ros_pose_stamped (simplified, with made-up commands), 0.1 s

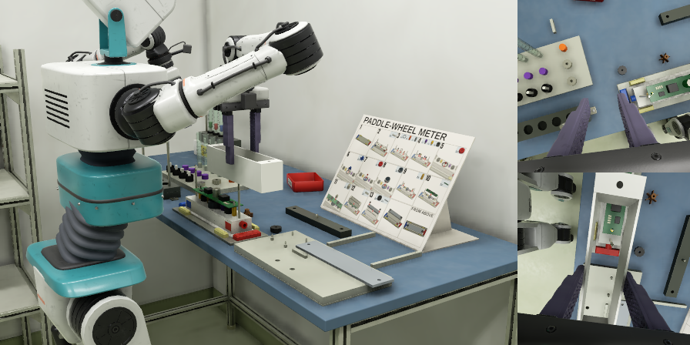R 337 -117 216, 0 -1 -100, 100 -4 0, 58. L 373 262 249, 33 -6 -94, -18 -98 0, 44. Base. Camera -457 -1385 550, 54 81 -24, 83 -55 -1
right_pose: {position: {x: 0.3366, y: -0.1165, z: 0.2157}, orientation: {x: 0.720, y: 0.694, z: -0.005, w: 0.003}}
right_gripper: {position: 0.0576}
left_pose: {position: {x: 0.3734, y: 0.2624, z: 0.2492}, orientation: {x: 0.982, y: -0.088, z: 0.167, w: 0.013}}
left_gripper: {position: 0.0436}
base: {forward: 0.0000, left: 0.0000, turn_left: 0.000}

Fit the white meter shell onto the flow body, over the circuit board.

right_pose: {position: {x: 0.3421, y: -0.0637, z: 0.2163}, orientation: {x: 0.719, y: 0.695, z: 0.000, w: 0.000}}
right_gripper: {position: 0.0490}
left_pose: {position: {x: 0.3733, y: 0.2625, z: 0.2495}, orientation: {x: 0.982, y: -0.088, z: 0.167, w: 0.014}}
